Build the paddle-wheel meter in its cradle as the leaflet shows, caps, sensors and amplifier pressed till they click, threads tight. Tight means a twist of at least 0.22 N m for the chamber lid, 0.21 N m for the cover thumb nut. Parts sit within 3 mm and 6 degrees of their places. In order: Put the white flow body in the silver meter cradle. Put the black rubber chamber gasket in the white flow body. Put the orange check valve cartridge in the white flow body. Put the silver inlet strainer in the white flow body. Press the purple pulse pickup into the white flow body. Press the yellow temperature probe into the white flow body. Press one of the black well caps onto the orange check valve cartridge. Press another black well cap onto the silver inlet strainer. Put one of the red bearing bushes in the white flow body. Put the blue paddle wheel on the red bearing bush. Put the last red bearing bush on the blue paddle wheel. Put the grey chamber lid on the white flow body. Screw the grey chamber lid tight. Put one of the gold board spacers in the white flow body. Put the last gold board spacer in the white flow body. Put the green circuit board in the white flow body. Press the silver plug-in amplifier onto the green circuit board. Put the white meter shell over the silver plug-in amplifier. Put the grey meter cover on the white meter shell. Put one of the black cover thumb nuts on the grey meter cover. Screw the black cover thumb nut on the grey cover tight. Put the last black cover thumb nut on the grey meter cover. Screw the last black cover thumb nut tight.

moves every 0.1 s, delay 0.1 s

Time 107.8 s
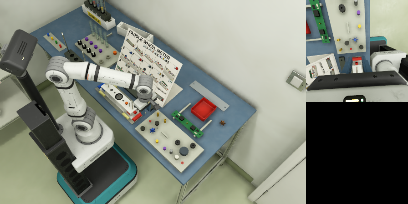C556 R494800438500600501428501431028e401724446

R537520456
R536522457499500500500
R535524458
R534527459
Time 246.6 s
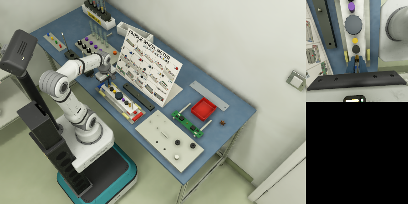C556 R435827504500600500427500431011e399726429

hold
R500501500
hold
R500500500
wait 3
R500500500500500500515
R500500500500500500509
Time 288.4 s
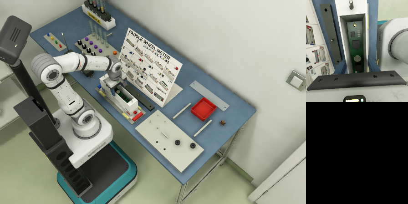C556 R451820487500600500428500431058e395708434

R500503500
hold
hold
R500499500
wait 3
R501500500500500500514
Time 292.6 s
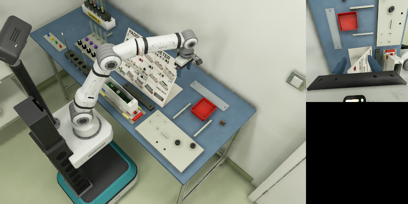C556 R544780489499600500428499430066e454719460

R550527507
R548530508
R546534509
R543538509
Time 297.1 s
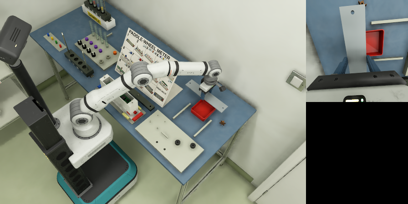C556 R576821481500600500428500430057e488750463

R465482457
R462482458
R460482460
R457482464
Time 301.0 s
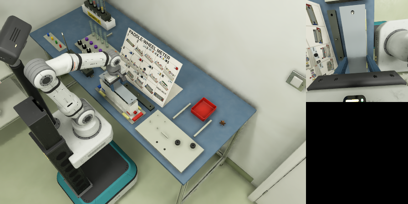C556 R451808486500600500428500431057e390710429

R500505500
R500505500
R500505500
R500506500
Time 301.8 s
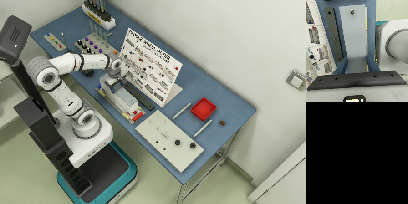C556 R451813486500600500428500431057e392709431

R500500500
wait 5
R500500500500500500514
R500500500500500500508
hold
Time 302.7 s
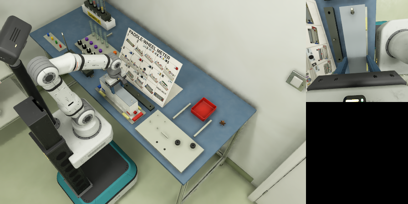C556 R451814486500600500428500431057e392709431

hold
hold
hold
R501492500
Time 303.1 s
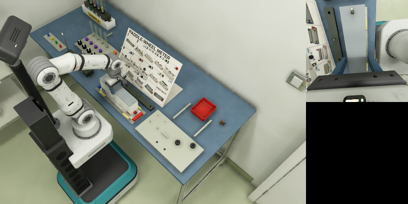C556 R451814486500600500428500431065e392709431

R504483497
R515478487
R528478476500501500476
R538484468500502500500
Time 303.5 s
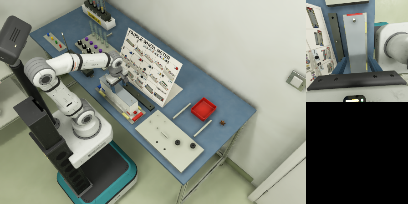C556 R455807483500600500428500431065e389709430

R542491464
R543498462499501500500
R544501462499502500500
R544504462
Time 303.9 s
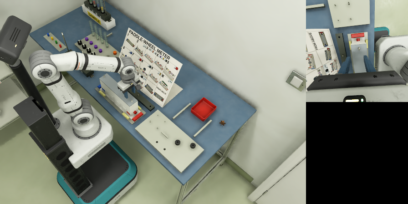C556 R472804469499600501427500432041e391708439

R544506462499501499500
R544508462499501499500
R544509462
R543510462499502500500
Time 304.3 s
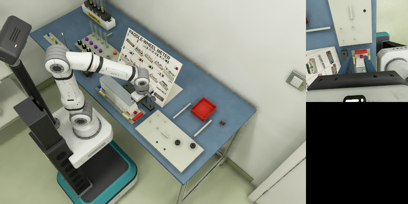C556 R490806454500600501425500434041e405707445

R543512462
R543513463499502499500
R543515463
R542516464
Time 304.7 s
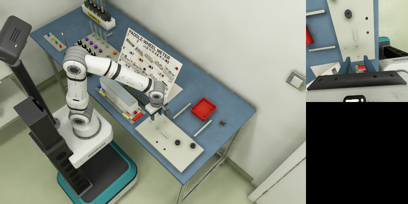C556 R508811439500600501424500436041e424708444

R542519464499501500500
R542521465499502500500
R540524467
R534526472500501499500
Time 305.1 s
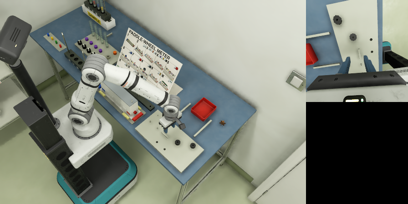C556 R525818424499600500422499437041e443714439

R526527477500501499500
R516522486
R508516493
R503509498
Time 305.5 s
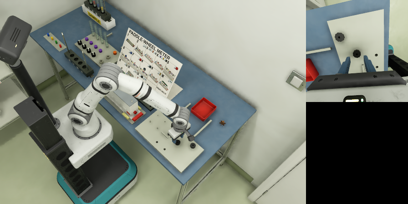C556 R534828416499600501422500438041e457721434

R502505499
R501503500
hold
hold
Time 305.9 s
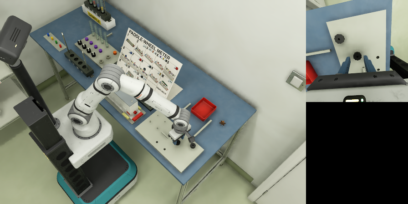C556 R535830416500600500422500438041e458722433

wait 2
R499504500
R498509500
R499514500
R500514500
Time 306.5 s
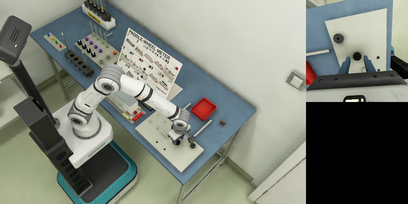C556 R534832416500600500422500438041e459722433

R500511500
R500506500
hold
hold
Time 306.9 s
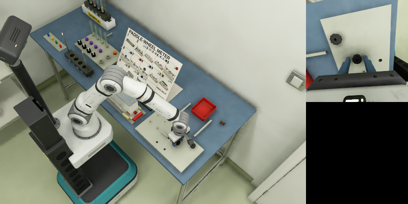C556 R535837416500600500422500438041e461723432

R499500500500500500479
hold
R500500500
hold
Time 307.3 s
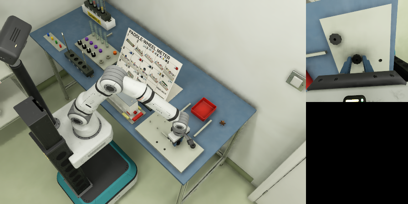C556 R534837416500600500422500438029e461723432

hold
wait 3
R499493500
R497485502500499500500
R489475509500495500500
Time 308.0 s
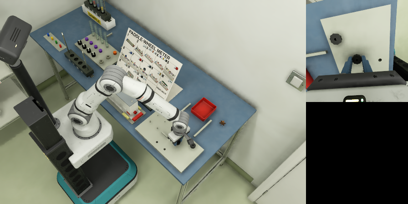C556 R534835416500600500422500438029e461723433

R479469517500491500500
R470465524500487500500
R466466527500485500500
R464468529500484501500
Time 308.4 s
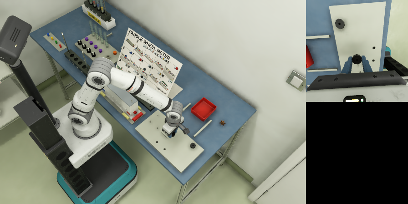C556 R525822423501600500432500427029e449716437

R463470530500483501500
R461471531500483501500
R461473531500483501500
R461474532500482501500
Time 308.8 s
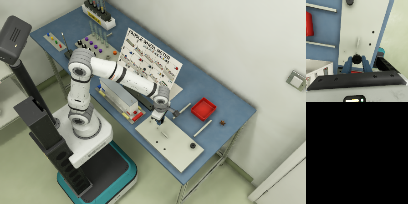C556 R509810436500600499451500413029e430709443

R460475532501482501500
R460475532501482500500
R460476532501482500500
R459478533500482501500
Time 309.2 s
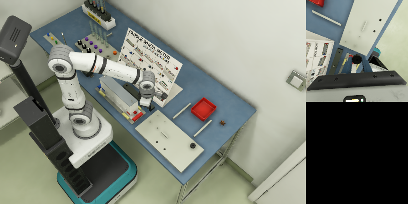C556 R493800448501600500475500403029e409707445

R459481534500482501500
R462487531500483501500
R468493526501485501500
R479500518501490501500
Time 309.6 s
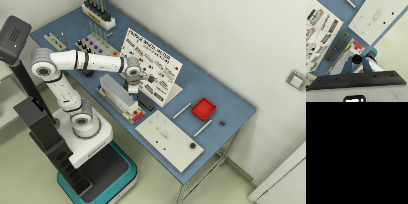C556 R477793461501600499499499400029e391708442

R488505510501495501500
R496506504500498501500
R499504501500499500500
R500502500
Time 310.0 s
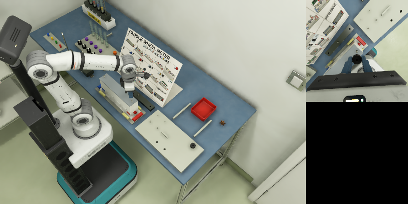C556 R472795465500600500506500400029e387709439

R500501500
hold
hold
hold
R500505500
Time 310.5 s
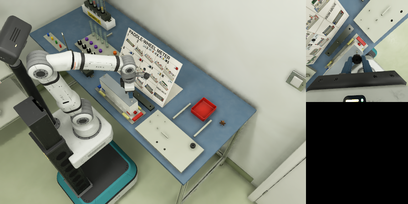C556 R472795465500600500507500400029e387709439

R500511500
R500518501
R501522501
R501520500
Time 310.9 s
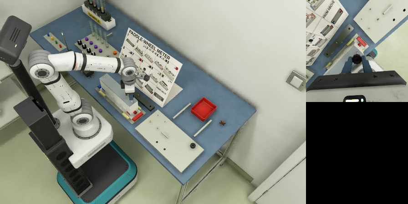C556 R472801465500600500506500400029e389709440

R500514500
R499507500
hold
hold
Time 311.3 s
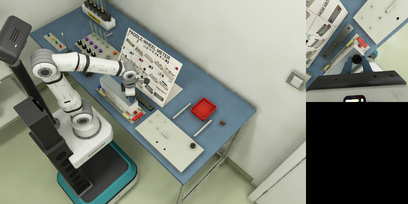C556 R472806465500600500506500400029e392708441

R500500500
R500503500
R500505500
R500506500
R500506500
R500508500
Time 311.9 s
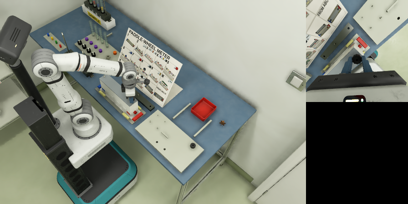C556 R472807465500600500506500400029e392708441

R501507500
R501505500
R501504501
hold
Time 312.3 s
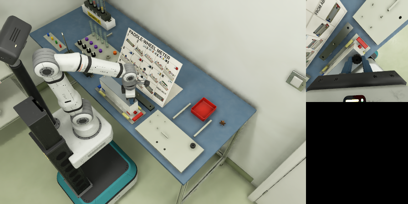C556 R472810465500600500506500400029e394708441

hold
R500500500500522500500
R501500500500545500500
R501500500500556500500
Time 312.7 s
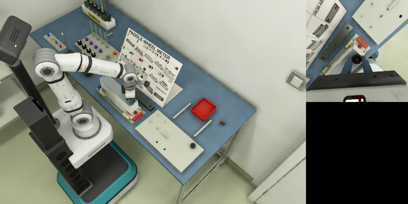C556 R472810465500600500496500400029e394708441

R501500500500556500500
R500500500500557500500
R500500500500557500500
R500500499500557500500
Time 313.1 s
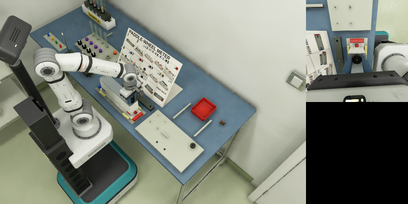C556 R472810465500600500425500433029e394708441

R500500499500556500500
R500500499500556499500
R500500500500557499500
R500500500501557499500
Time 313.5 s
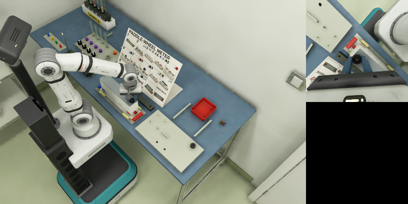C556 R472810465500600500400500508029e394708441

R499500500501557499500
R499500500500556500500
R499500500500556500500
R499500500500557500500
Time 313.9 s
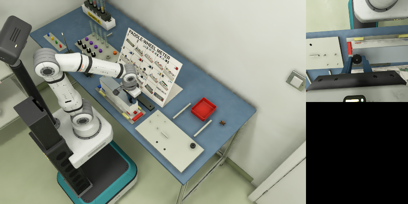C556 R473810465500600500437500578029e394708441

R499500501500557500500
R499500501501556500500
R499500501501556500500
R499500501501557500500
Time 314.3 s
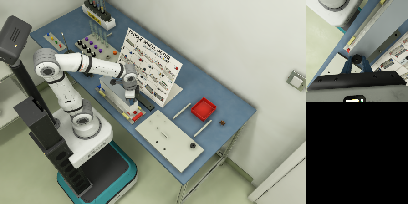C556 R473810465500600500512500599029e394708441

R499500501501557500500
R499500501501557500500
R500500502501556500500
R500500502501556499500
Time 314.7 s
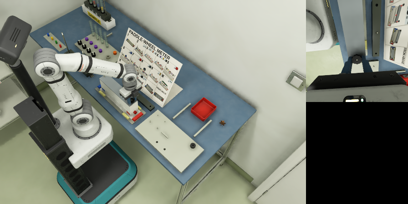C556 R472811465500600499580500559029e394708441

R500500502501557499500
R500500501501557499500
R500500501501557499500
R500500501500556499500
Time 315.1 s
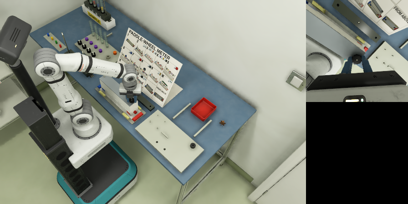C556 R472811465500600500599500483029e394708441

R500500501500553499500
R501500501500534499500
R501500501500514499500
hold
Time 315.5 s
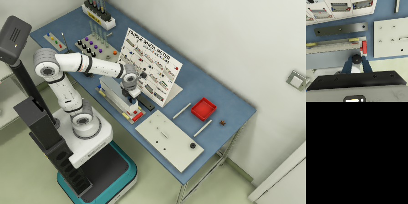C556 R472811465500600500565500424029e394708441

hold
R501500500500499500514
R501500500500499500508
hold
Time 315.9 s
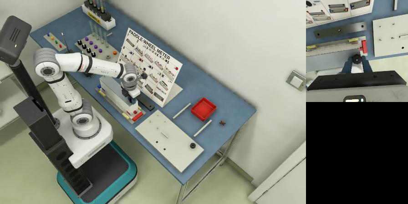C556 R472811465499600500563500423029e394708441

hold
R500500500500496499500
R500499500500477499500
R500499500500457500500
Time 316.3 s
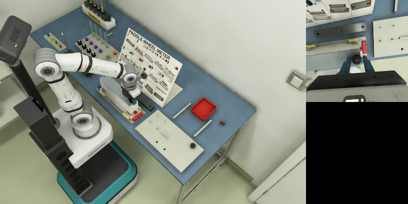C556 R472811465500600500567500426037e394708441

R500500500500446501500
R500500500500444500500
R500500500500444500500
R499500500499443500500
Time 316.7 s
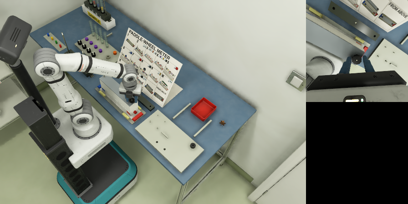C556 R472810465500600500600500493037e394708441

R500500500499443500500
R500500500500444500500
R500500500500444500500
R500500500500443500500
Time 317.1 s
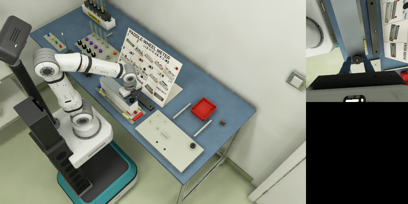C556 R472810465500600500574500567037e394708441

R500500500499443501500
R500500500499444501500
R501500500500444500500
R500499500500444500500
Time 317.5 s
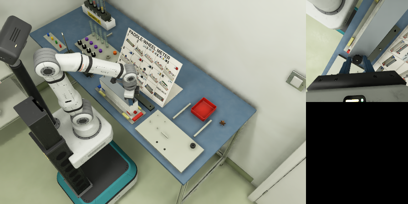C556 R472811465500600500503500600037e394708441

R499499500500443500500
R500500500500443500500
R501500500500444500500
R500500500499444500500
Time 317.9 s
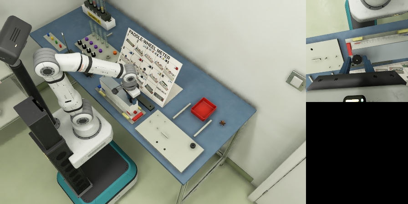C556 R472810465500600500430500571037e394708441

R500500500499443500500
R500500500500443500500
R500500500500444500500
R500500500500444500500
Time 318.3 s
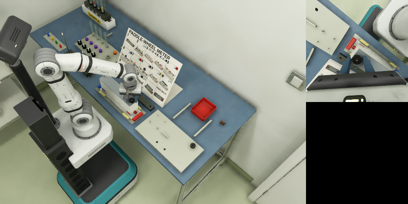C556 R472810465500600500400500498037e394708441

R500500500500443500500
R500500500500443500500
R500500500500444500500
R500500500499444500500
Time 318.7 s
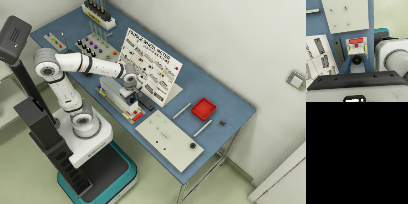C556 R472811465500600500432500426037e394708441

R500499500499444500500
R500499500500447500500
R500500500500466500500
R501500500500486500500
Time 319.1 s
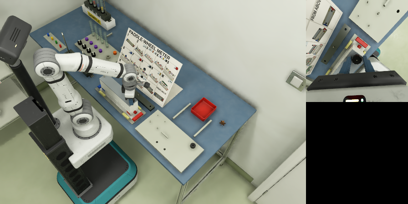C556 R472810465500600500501500400037e394708441

hold
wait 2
R500500500500500500484
hold
hold
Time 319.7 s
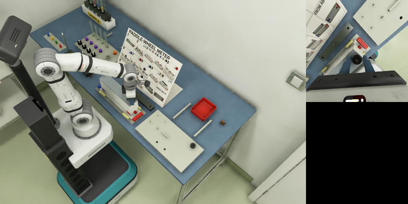C556 R473810465500600500507500400037e394708441

hold
hold
hold
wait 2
R500500500500523500500
